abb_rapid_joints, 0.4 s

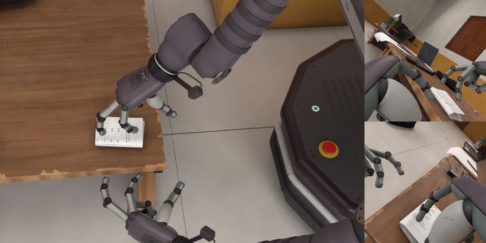R joints -42 75 -30 92 -3 -9 22, 664 19 353, 0 0 -100, 97 25 0, 108, tips 16 -37 131, 21 53 141, 4 120 141, -8 24 71, -22 27 64. L joints 49 101 30 59 -125 -61 95, 663 141 315, 0 -100 -9, -97 2 -25, 109, tips 16 37 131, 21 -53 141, 4 -120 140, -8 -24 71, -21 -27 64. Torso joints 152. Camera 730 756 1400, -13 -57 -81, -99 13 6
T_ROB_R: MoveAbsJ [-42.0,75.0,-30.1,92.1,-3.2,-9.4,22.3], vmax, fine, tool0;
T_ROB_R: g_MoveTo 108.4;
T_ROB_R: Set_thumb [16.3,-36.8,131.4];
T_ROB_R: Set_index [20.9,52.7,140.9];
T_ROB_R: Set_middle [3.9,120.4,140.7];
T_ROB_R: Set_ring [-8.4,24.2,70.7];
T_ROB_R: Set_little [-21.6,26.6,63.7];
T_ROB_L: MoveAbsJ [49.1,100.6,29.6,58.6,-125.0,-60.7,95.0], vmax, fine, tool0;
T_ROB_L: g_MoveTo 108.6;
T_ROB_L: Set_thumb [15.9,37.1,131.0];
T_ROB_L: Set_index [20.7,-52.7,140.6];
T_ROB_L: Set_middle [3.7,-120.1,140.2];
T_ROB_L: Set_ring [-8.3,-23.9,71.4];
T_ROB_L: Set_little [-20.8,-26.6,63.7];
Set_torso [151.5];

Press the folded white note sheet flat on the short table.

T_ROB_R: MoveAbsJ [-45.7,80.7,-34.2,88.4,3.8,-6.2,27.6], vmax, fine, tool0;
T_ROB_R: g_MoveTo 107.8;
T_ROB_R: Set_thumb [16.2,-37.6,131.3];
T_ROB_R: Set_middle [4.2,120.5,140.9];
T_ROB_R: Set_ring [-8.4,23.6,71.4];
T_ROB_R: Set_little [-21.6,26.7,63.7];
T_ROB_L: g_MoveTo 109.2;
T_ROB_L: Set_thumb [16.5,36.7,131.7];
T_ROB_L: Set_index [21.0,-53.3,140.8];
T_ROB_L: Set_middle [4.6,-120.0,140.5];
T_ROB_L: Set_ring [-8.3,-23.5,72.0];
T_ROB_L: Set_little [-20.8,-26.7,63.6];
